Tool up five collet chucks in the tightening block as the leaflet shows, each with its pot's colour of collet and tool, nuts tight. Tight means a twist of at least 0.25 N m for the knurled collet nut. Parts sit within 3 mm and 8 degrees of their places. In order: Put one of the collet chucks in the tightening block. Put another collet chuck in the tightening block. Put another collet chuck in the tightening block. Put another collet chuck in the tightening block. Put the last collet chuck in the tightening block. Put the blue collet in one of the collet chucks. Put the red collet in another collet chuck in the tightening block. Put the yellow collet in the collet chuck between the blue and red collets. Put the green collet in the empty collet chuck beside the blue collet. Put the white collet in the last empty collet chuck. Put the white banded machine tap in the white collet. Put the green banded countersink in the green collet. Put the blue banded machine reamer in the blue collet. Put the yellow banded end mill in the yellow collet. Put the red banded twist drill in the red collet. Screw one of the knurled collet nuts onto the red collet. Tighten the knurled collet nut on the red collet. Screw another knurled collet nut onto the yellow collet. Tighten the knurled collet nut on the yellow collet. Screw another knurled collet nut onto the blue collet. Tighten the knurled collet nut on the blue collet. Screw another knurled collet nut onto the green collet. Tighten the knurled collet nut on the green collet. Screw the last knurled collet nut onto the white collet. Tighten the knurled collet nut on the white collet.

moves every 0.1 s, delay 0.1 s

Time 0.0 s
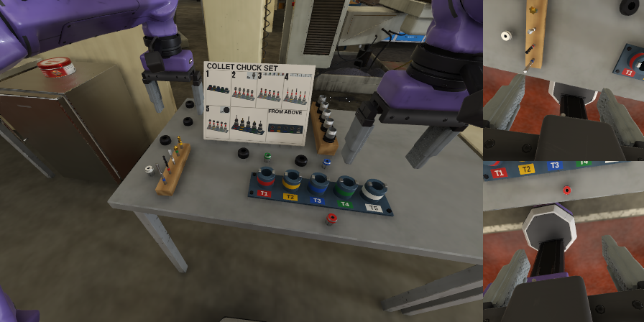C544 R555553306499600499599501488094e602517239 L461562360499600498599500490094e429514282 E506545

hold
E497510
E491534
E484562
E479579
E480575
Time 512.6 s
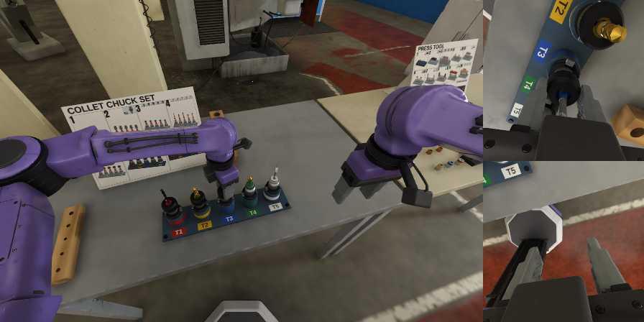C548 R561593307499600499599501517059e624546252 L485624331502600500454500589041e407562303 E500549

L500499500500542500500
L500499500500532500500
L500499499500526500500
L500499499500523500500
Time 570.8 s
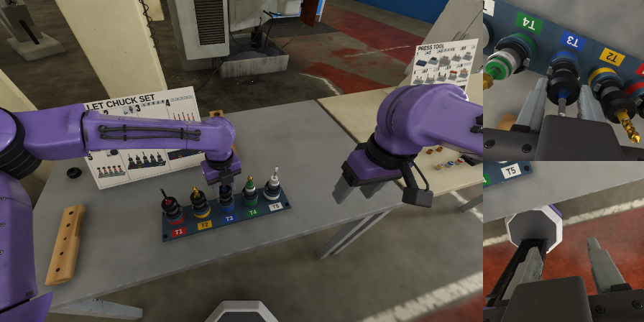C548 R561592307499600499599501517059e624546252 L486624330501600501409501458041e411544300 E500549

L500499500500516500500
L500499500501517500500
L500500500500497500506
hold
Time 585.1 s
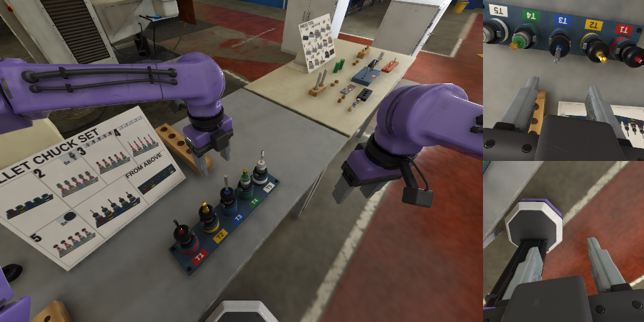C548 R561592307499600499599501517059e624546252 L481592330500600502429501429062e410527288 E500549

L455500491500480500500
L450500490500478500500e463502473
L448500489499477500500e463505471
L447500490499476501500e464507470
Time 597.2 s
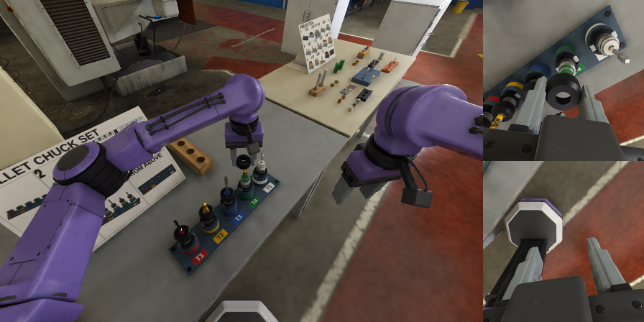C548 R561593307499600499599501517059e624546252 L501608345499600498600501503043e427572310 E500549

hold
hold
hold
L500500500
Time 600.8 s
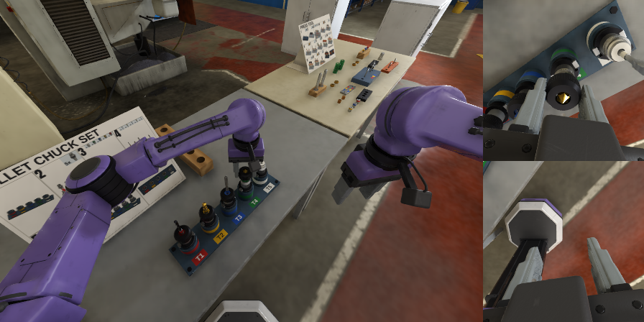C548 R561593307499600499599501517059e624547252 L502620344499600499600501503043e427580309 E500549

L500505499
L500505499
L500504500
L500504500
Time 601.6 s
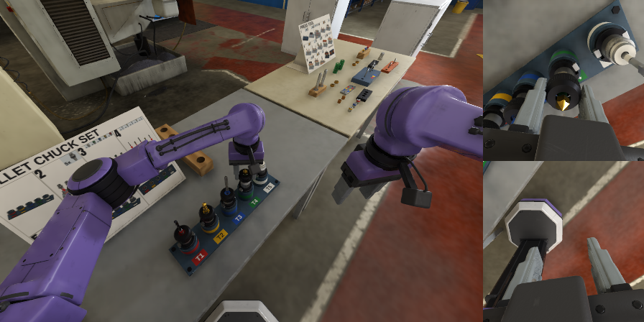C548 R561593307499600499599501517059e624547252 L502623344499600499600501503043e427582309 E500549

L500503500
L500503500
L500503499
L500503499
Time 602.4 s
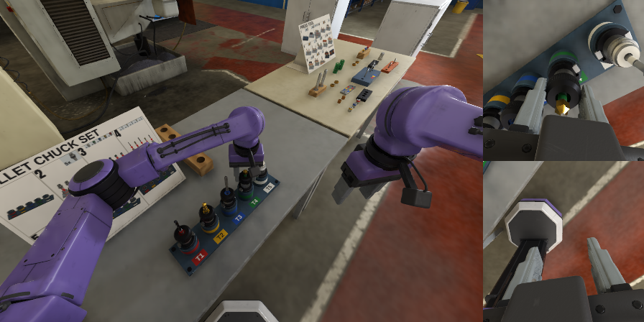C548 R561593307499600499599501517059e624547252 L502625344500600498600501503043e427583309 E500549

L499502499
hold
L499501500
L499502500
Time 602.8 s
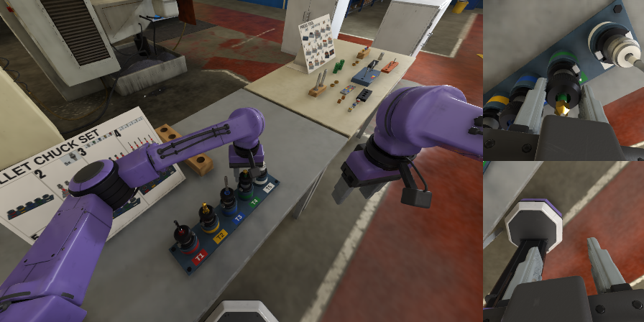C548 R561593307499600499599501517059e624547252 L502625344499600499600501503043e426583309 E500549

L499503500
hold
L499500500 B500500500
hold
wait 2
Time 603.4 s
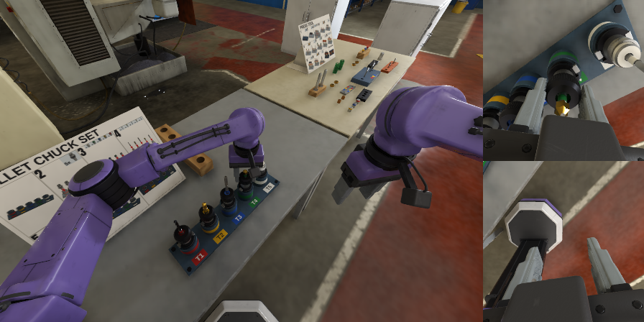C548 R561593307499600499599501517059e624547252 L502625344499600499600501503043e426583309 E500549

hold
hold
L499500500500500500506
hold
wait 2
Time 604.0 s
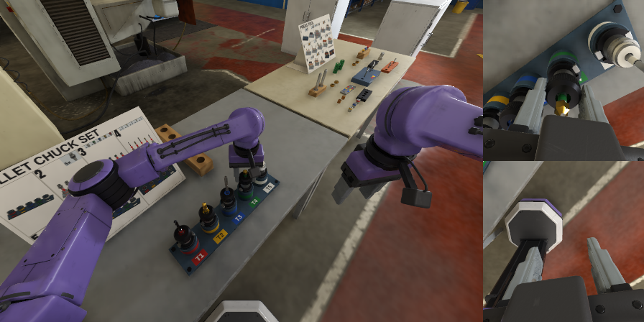C548 R561593307499600499599501517059e624547252 L502625344500600499600500503043e426583309 E500549

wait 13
L499500500500502500500
L499500500500508500500
L499500500500515500500
L499500500500519500500
L499500500500521500500
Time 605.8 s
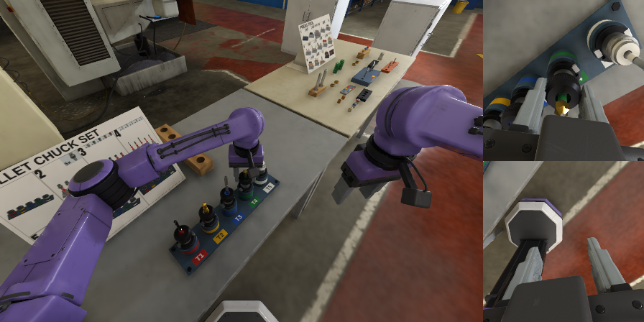C548 R561593307499600499599501517059e624547252 L502625344500600499600500497043e426583309 E500549

L499500500500521500500
L499500500500522500500
L499500500500522500500
L499500500500522500500
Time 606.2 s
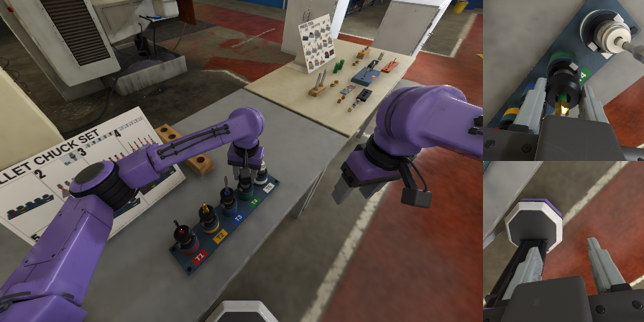C548 R561593307499600499599501517059e624547252 L502625344499600499597500474043e426584309 E500549

L499500500500522501500
L499500500500522501500
L499500500500522501500
L499500500500521500500
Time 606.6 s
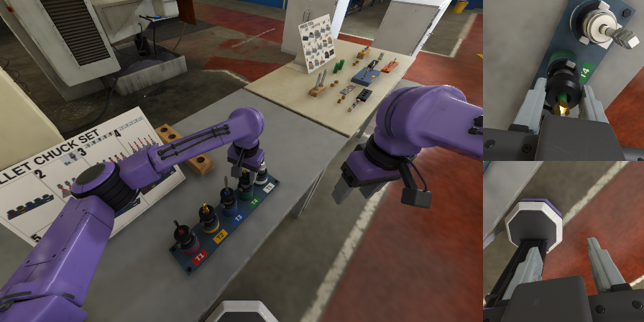C548 R561593307499600499599501517059e624547252 L502625344499600499589501455043e427585309 E500549

L499500500500521500500
L499500500500521500500
L499500500500522500500
L499500500500522500500
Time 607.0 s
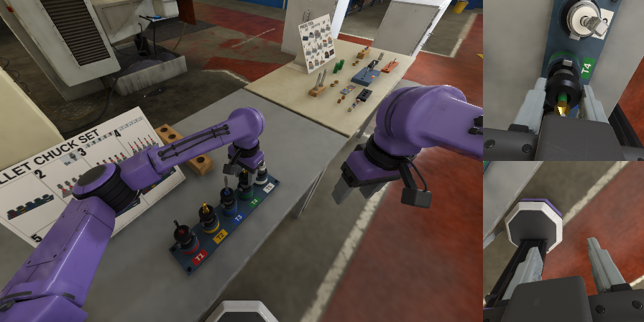C548 R561593307499600499599501517059e624547252 L503625344499600499575501434043e427586309 E500549

L499500500500522500500
L499500500500519501500
L499500500500513501500
hold
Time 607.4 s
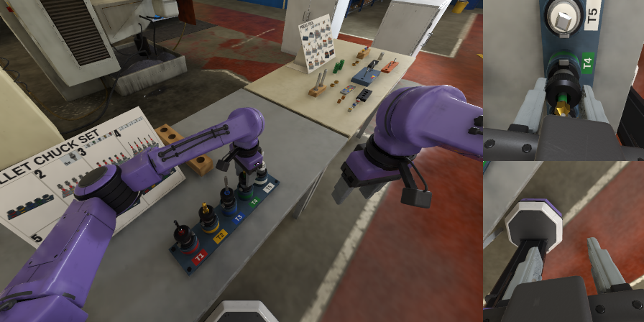C548 R561593307499600499599501517059e624547252 L503625344499600500559501420043e427587308 E500549

hold
hold
L499500500500500500500
hold
hold
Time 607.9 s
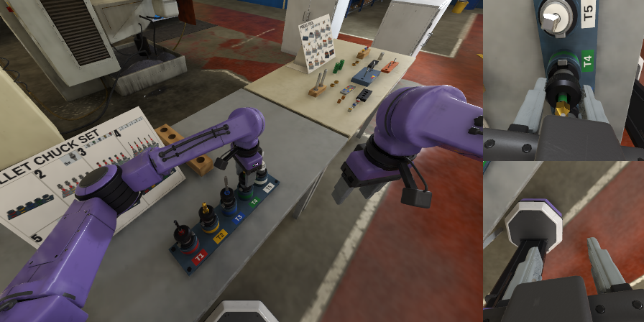C548 R561593307499600499599501517059e624547252 L503626344498600500552501415043e427587308 E500549

L499500500500506500500
L499500500500521500500
L499500500500537500500
L499500500500548500500
L499500500500553500500
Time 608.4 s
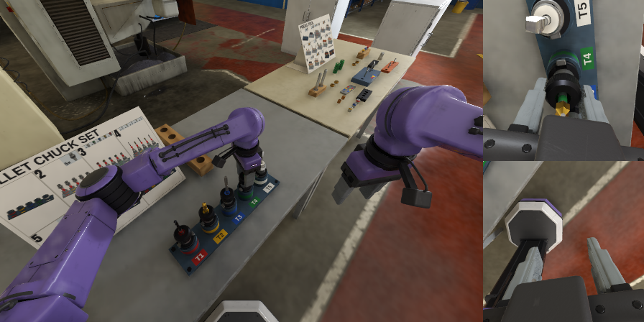C548 R561593307499600499599501517059e624547252 L503626343498600500538501407043e427587308 E500549

L499500500500555500500
L499500500500555501500
L499500500500556501500
L499500500500556500500
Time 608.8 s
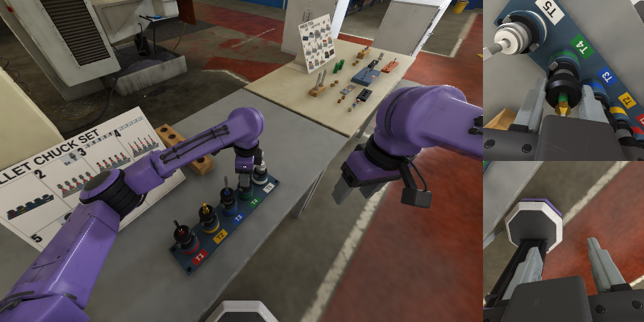C548 R561593307499600499599501517059e624547252 L503626343499600501489501401043e428590308 E500549

L499500500500556500500
L499500500500555500500
L499500500500555500500
L499500500500555500500
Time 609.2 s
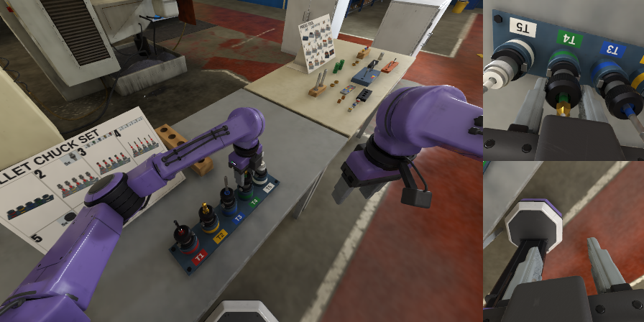C548 R561593307499600499599501517059e624547252 L502626343499600502429501429043e429592307 E500549

L499500500500556500500
L500500500500556500500
L500500500500556501500
L499500500500555500500
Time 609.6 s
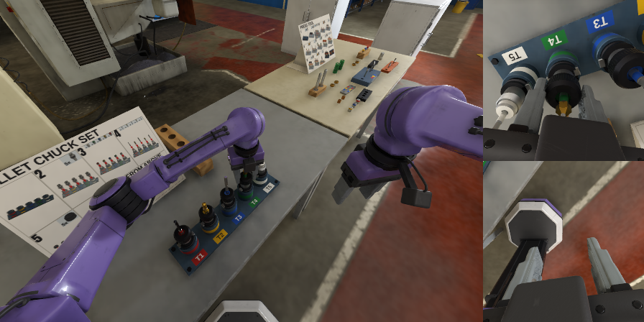C548 R561593307499600499599501517059e624547252 L502626343500600502402501481043e430595307 E500549

L499500500500555500500
L499500500500555500500
L499500500500556500500
L499500500500556500500
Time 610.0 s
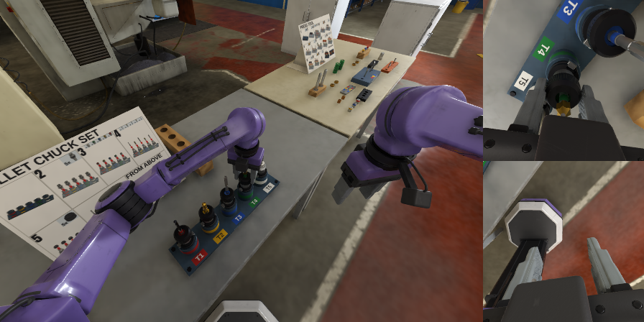C548 R561593307499600499599501517059e624547252 L502626343501600502408501539043e432598306 E500549

L499500500500555500500
L499500500500555501500
L499500500500555501500
L499500500500552500500
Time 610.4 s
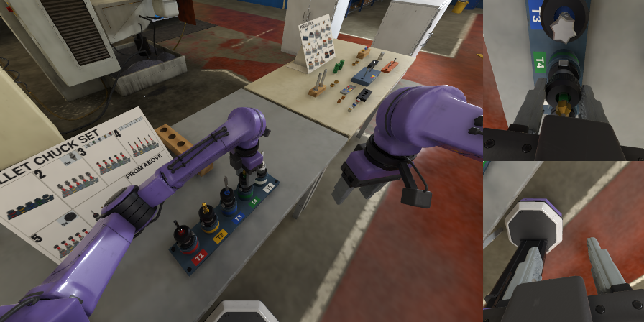C548 R561593307499600499599501517059e624547252 L502626343502600501446501584043e434601305 E500549

L499500500500544500500
L499500500500536500500
L500500499500531500500
L500500499500528500500
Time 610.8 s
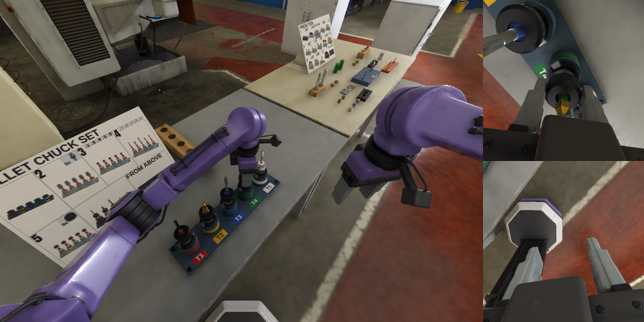C548 R561593307499600499599501517059e624547252 L502626344502600500493501600043e436604303 E500549

L500500499500527500500
L499500499500525500500
L499500500500518500500
hold
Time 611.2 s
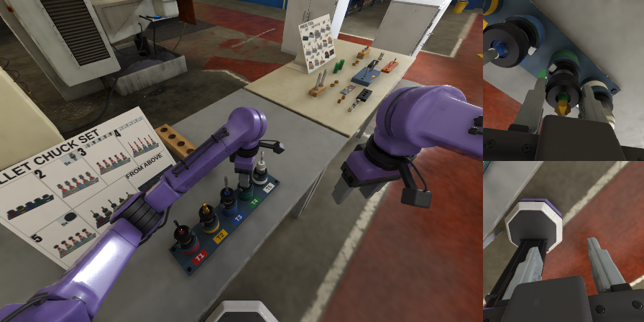C548 R561593307499600499599501517059e624547252 L502626343501600499523500597043e437605303 E500549

L499500500500504500500
hold
hold
hold
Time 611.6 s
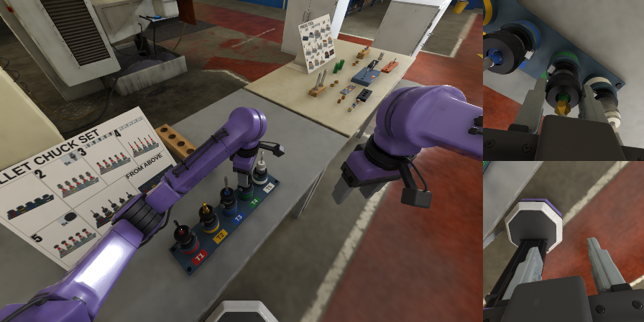C548 R561593307499600499599501517059e624547252 L502626344501600499532500595043e438606302 E500549

L499500500500500500523
hold
hold
hold
hold
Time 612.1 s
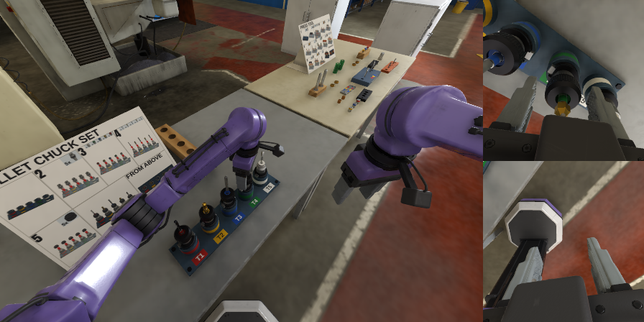C548 R561593307499600499599501517059e624547252 L502626344501600499532500595066e438606302 E500549

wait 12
L500500500500493500500
L500500500500481500500
L500500500500469500500
L500500500500461500500
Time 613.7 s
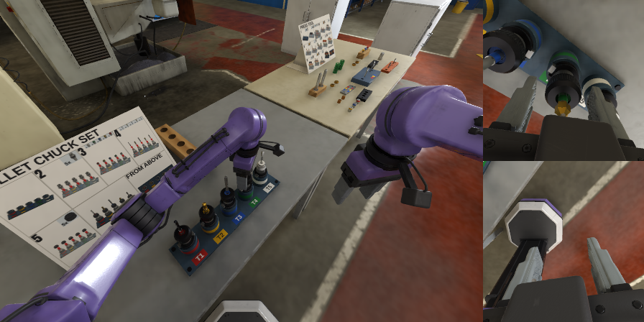C548 R561593307499600499599501517059e624547252 L502626344501600499529501596066e438605303 E500549

L500499500500458500500
L500500500500457500500
L500499500500457499500
L499500500500457499500
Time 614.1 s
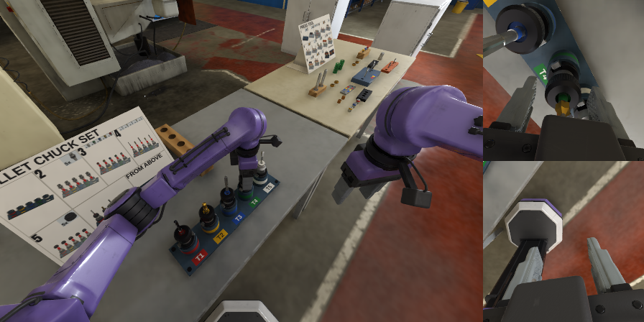C548 R561593307499600499599501517059e624547252 L502626343501600500484500599066e435601304 E500549

L499500500500457500500
L499500500500457500500
L500500500500457500500
L500499500500457500500
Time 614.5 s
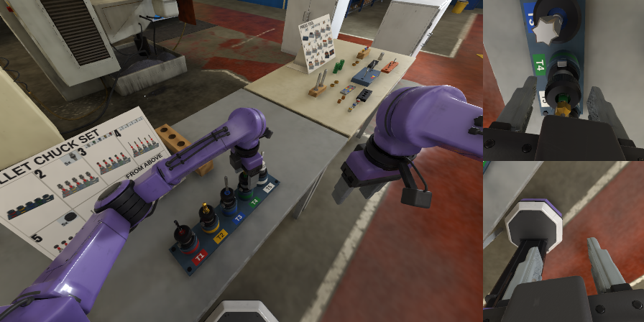C548 R561593307499600499599501517059e624547252 L502626343501600500441500581066e432596306 E500549

L500499500500457500500
L500500500500457500500
L500500500500457500500
L500500500500457500500
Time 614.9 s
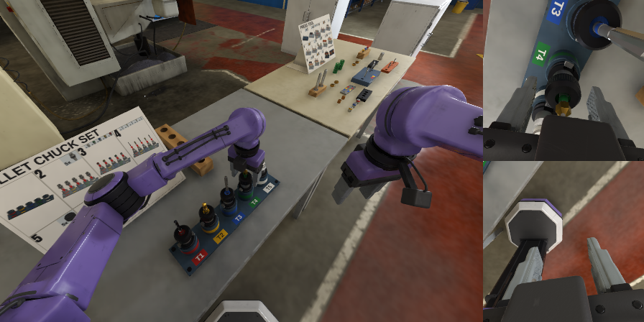C548 R561593307499600499599501517059e624547252 L502626343501600501414500551066e429591308 E500549

L499500500500456500500
L499499500500456500500
L500499500501457500500
L500499500500457500500
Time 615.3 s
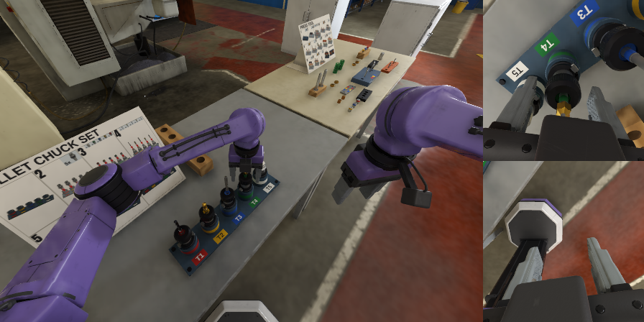C548 R561593307499600499599501517059e624547252 L502626343500600502400500506066e427585309 E500549

L500500500500457500500
L500500500500457499500
L500500500500457499500
L500500499500457500500
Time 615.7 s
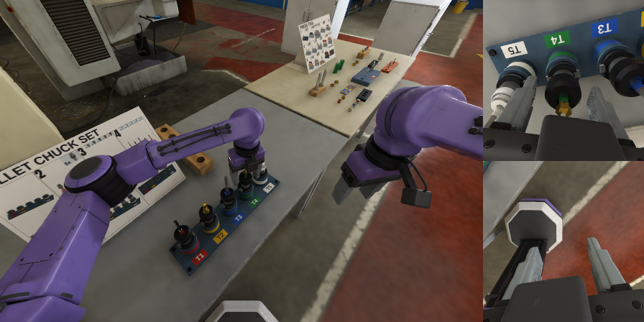C548 R561593307499600499599501517059e624547252 L502626343499600502410500456066e426579309 E500549

L500500499500457500500
L500499500500457500500
L500499500500457500500
L500499500500464500500
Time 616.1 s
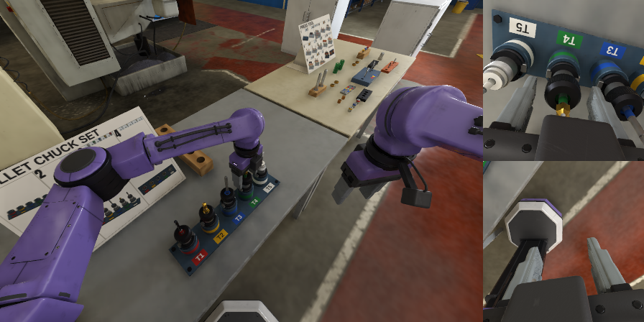C548 R561593307499600499599501517059e624546252 L503626343499600502440501420066e426574310 E500549

L500500500500476500500
hold
hold
hold
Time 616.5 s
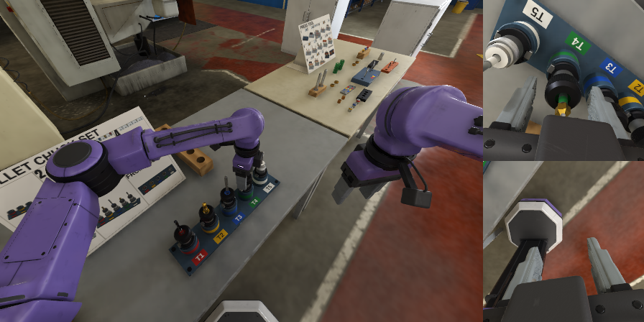C548 R561593307499600499599501517059e624546252 L503626343498600501468501405066e426569309 E500549

hold
L499499500
hold
hold
L500500500
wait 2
L501501499500500500496
hold
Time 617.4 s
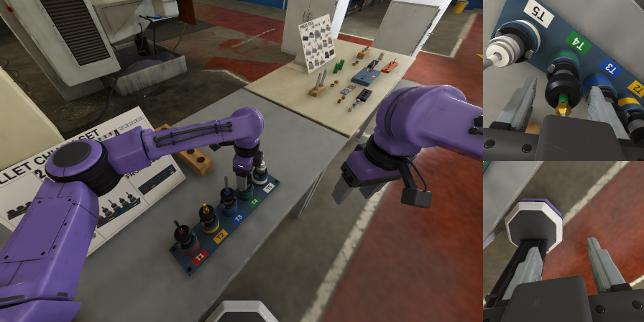C548 R561593307499600499599501517059e624547252 L503626343498600501468501405066e425569309 E500549

L500500499500500500496
L499499500500500500496
L499499501500500500496
L499499501500500500496
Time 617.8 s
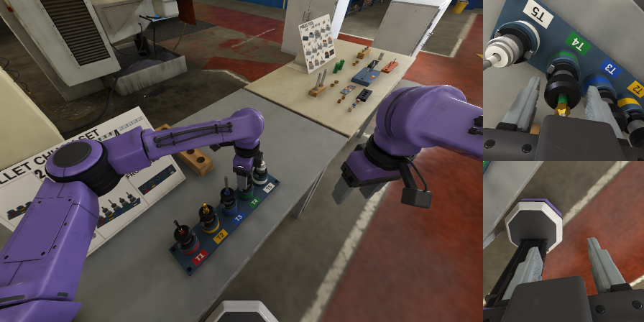C548 R561593307499600499599501517059e624547252 L503626343498600501469501405058e425569309 E500549

L500500501500500500496
L500500500500500500496
L500500500500500500496
L500500500500500500496
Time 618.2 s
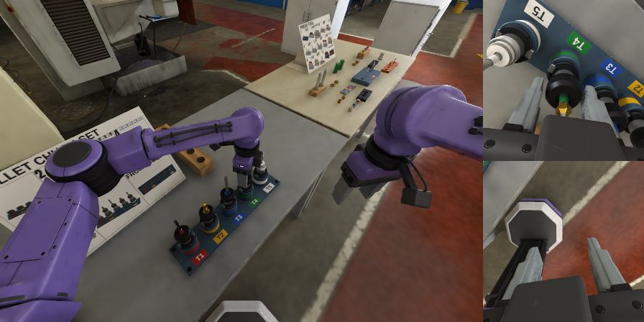C548 R561593307499600499599501517059e624547252 L503626343498600501468501405049e426569309 E500549

L500500500500500500496
L500500500500500500496
L500500500500500500496
hold
